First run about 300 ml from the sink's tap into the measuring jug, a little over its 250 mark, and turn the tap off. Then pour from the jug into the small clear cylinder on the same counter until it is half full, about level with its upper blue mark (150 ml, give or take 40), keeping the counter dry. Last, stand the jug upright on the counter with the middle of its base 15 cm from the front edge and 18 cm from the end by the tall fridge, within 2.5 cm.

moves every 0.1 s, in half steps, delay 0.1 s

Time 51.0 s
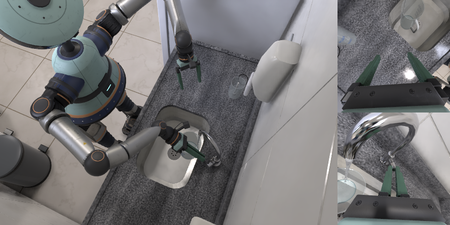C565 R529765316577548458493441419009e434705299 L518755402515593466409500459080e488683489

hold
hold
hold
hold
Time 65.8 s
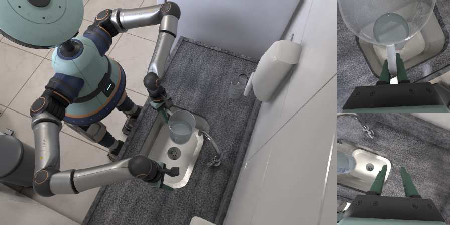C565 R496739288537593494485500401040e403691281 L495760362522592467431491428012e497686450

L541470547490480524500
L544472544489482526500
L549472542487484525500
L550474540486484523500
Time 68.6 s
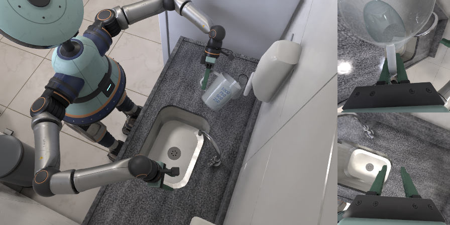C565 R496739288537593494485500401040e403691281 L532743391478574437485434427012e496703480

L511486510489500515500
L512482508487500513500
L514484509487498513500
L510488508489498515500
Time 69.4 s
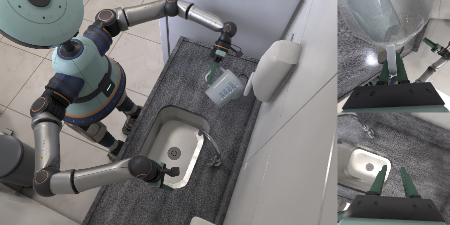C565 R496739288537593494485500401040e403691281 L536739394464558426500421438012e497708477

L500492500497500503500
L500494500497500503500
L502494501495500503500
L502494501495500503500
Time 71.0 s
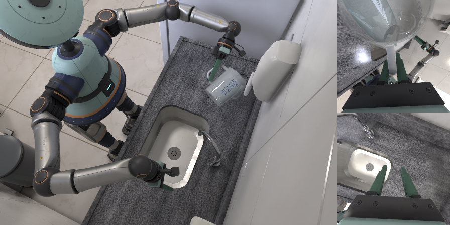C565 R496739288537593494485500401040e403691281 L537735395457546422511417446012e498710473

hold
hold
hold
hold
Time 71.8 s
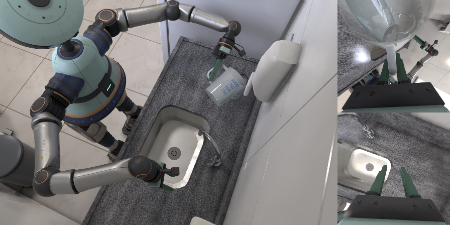C565 R496739288537593494485500401040e403691281 L537735395457545422511417446012e498710473

Re500500500 L495510496507500485500e498484512
L493516496513500481500
L493520496516500478500
L493522496516500478500
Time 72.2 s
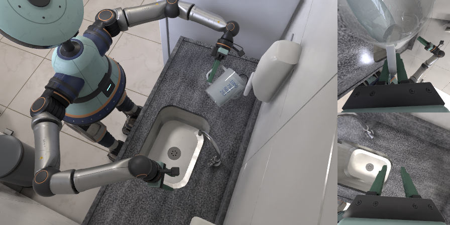C565 R496739288537593494485500401040e403691281 L536738394463555425503420440012e497706477

L495522496514500477500
L497522497514500477500
L497520497514500477500
L490516492514500477500
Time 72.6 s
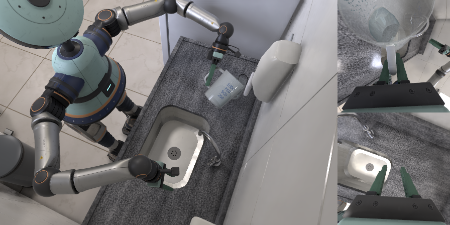C565 R496739288537593494485500401040e403691281 L535743393473569433490429430012e496704480

L483510488514500477500
L479514487516502478500
L483516488513502479500
L487516489510500482500
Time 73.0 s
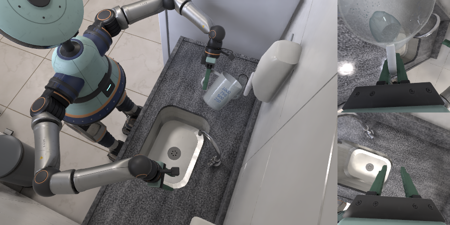C565 R496739288537593494485500401040e403691281 L531746391485580442479440422012e496700481

L491512495509500486500
L494506498
hold
L500500500
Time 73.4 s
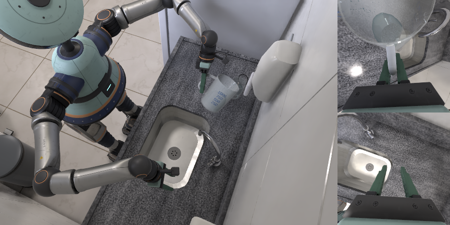C565 R496739288537593494485500401040e403691281 L530749389491584447474447419012e495699481

hold
hold
hold
L492502518503502492500
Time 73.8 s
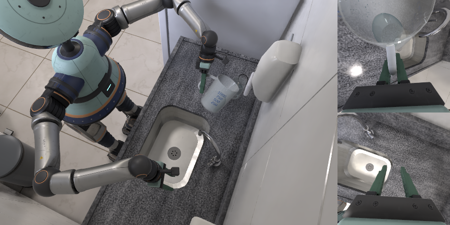C565 R496739288537593494485500401040e403691281 L530749389491584447475446419012e495699481

L482508542506506487500
L472512571510510482500
L468516590514514477500
L466520602515516473500
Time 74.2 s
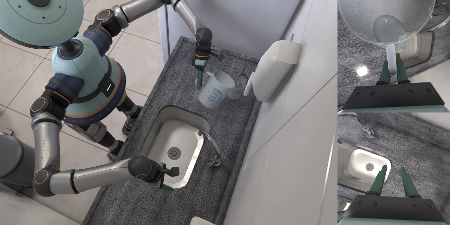C565 R496739288537593494485500401040e403691281 L525751401497588453465455418012e490699493

L466520607515518473500
L469522606516518472500
L473522607514518471500
L475518606512518470500
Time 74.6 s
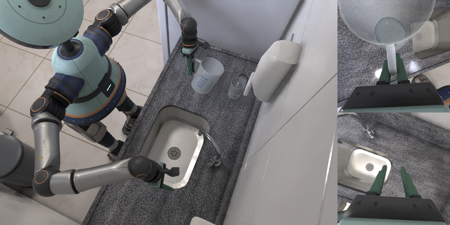C565 R496739288537593495485500401040e403691281 L518756423511592463447474419012e476703511

L479518607512516470500
L481520601512516470500
L480524590511516474500
L486536561506510481500
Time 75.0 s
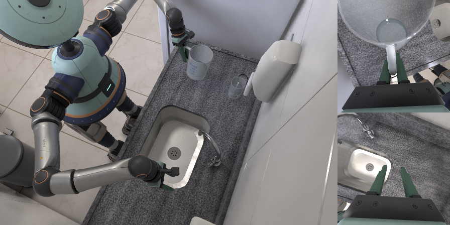C565 R496739288537593494485500401040e403691281 L513760445527591469434494425012e454710524

L493548534503504491500e458518513
L498544512501502496500e484510503
L501530503e496504501
L502514501
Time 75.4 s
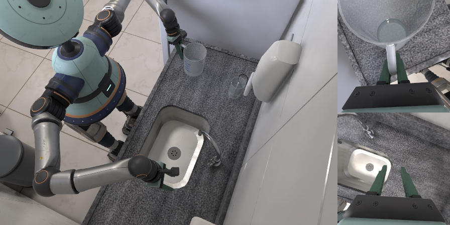C565 R496739288537593494485500401040e403691281 L512769452532590470431501428012e449712526

L500502500498500499500
L500498500
hold
L500500500500500500538
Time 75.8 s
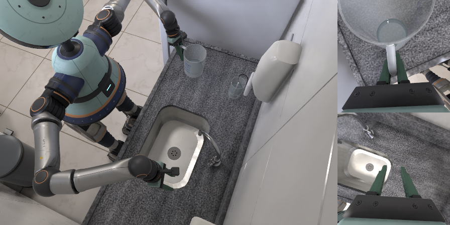C565 R496739288537593494485500401040e403691281 L512771452532590470431500428012e449712526

hold
hold
hold
hold
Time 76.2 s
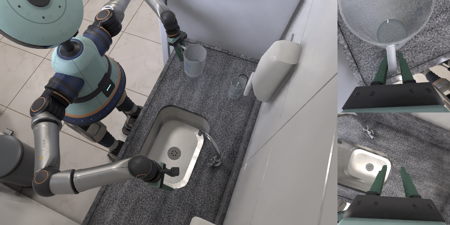C565 R496739288537593494485500401040e403691281 L512771452532590470431500428036e449712526

hold
hold
hold
hold
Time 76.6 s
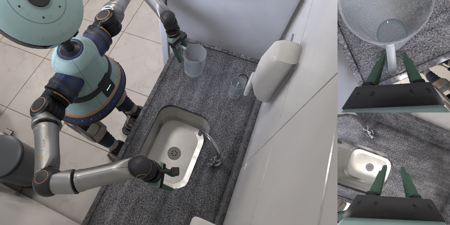C565 R496739288537593494485500401040e403691281 L512771452532590470431500428050e449712526

hold
L500496500
L497484501
L494468504
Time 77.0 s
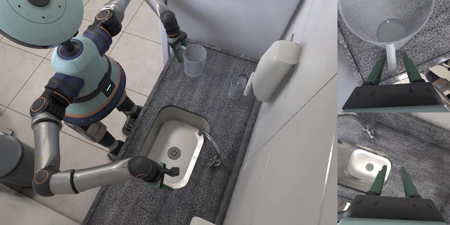C565 R496739288537593494485500401040e403691281 L512770452532590470431500428050e448713526

L490446511
L487428515
L482418515
L482414515
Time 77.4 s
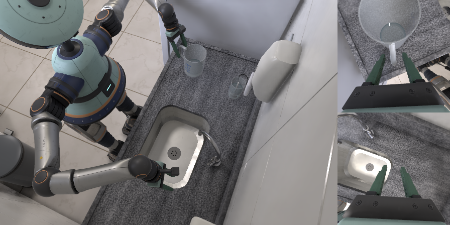C565 R496739288537593494485500401040e403691281 L509757455532590470431500428050e445714527

L487414515e504506499
L489414515e516504495
L487418515
L485426512
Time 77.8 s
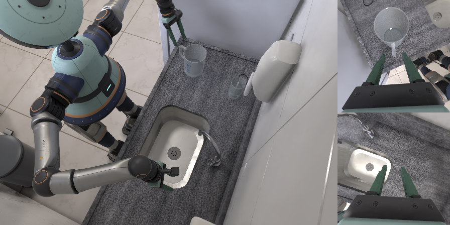C565 R496739288537593494485500401040e403691281 L506738458532590470431500428050e446714526

L489444509
L494462506
L499482504
hold
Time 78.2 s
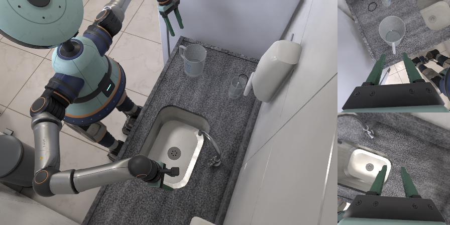C565 R496739288537593494485500401040e403691281 L504727460532590470431500428050e449713526

L500500500
hold
hold
L500500500
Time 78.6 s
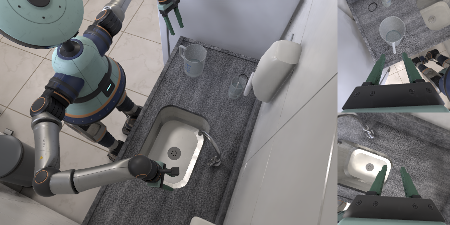C565 R496739288537593494485500401040e403691281 L504727460532590470431500428050e449713526

hold
hold
hold
hold
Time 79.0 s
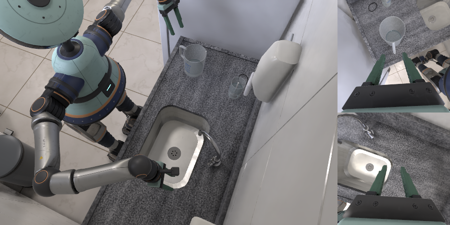C565 R496739288537593494485500401040e403691281 L504727460532590470431500428050e449713526

hold
hold
hold
hold
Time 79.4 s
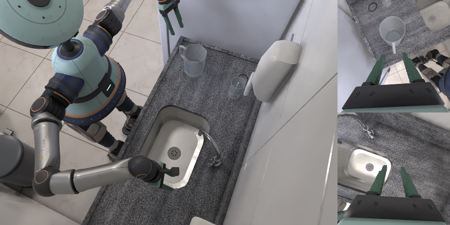C565 R496739288537593494485500401040e403691281 L504727460532590470431500428050e449713526

hold
hold
hold
hold
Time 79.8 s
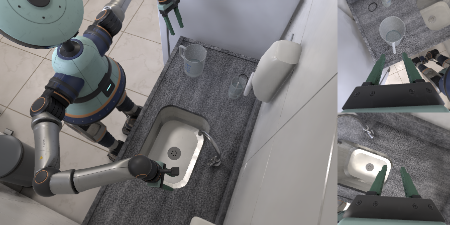C565 R496739288537593494485500401040e403691281 L504727460532590470431500428050e449713526

hold
hold
hold
hold
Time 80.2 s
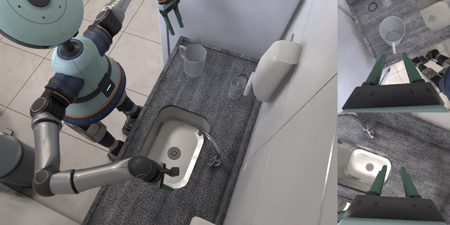C565 R496739288537593494485500401040e403691281 L504727460532590470431500428050e449713526

done
